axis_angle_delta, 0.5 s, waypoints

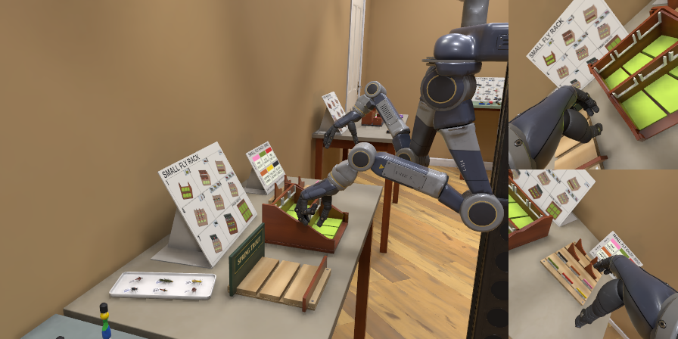R 422 -320 218, 0 0 -100, 96 27 0, 96, tips 15 -12 123, 21 106 124, 4 106 125, -13 107 122, -28 104 102. L 392 223 114, 6 2 -100, -100 0 -6, 22, tips 15 -29 124, 23 -65 125, 6 -65 126, -10 -41 66, -21 -40 60. Base. Camera 112 1344 576, 37 -89 -26, -93 -38 0

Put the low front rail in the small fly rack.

right position: 0.0 0.0 0.0; thumb: 0.0 0.0 0.0
left position: -5.0 16.0 -3.0; rotation: -0.91 0.02 0.42 1.2; gripper: 2.2; thumb: 0.0 0.0 0.0; ring: 0.0 0.0 0.0; little: 0.0 0.0 0.0
